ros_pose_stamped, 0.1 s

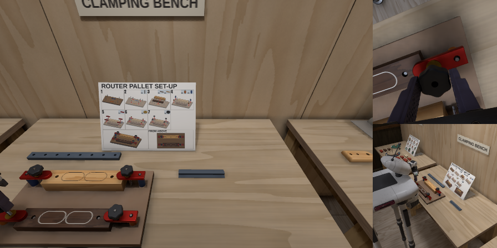R 515 506 117, 0 0 -100, 13 99 0, 40. Base. Head 0 37. Camera 257 0 582, 80 0 -60, 0 -100 0
pose: {position: {x: 0.5151, y: 0.5062, z: 0.1171}, orientation: {x: 0.067, y: 0.998, z: 0.001, w: 0.001}}
gripper: {position: 0.0399}
base: {forward: 0.0000, left: 0.0000, turn_left: 0.000}
head: {pan: 0.000, tilt: 0.640}

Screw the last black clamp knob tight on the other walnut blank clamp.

pose: {position: {x: 0.5162, y: 0.5040, z: 0.1091}, orientation: {x: 0.068, y: 0.998, z: 0.002, w: 0.001}}
gripper: {position: 0.0006}
head: {pan: -0.002, tilt: 0.640}
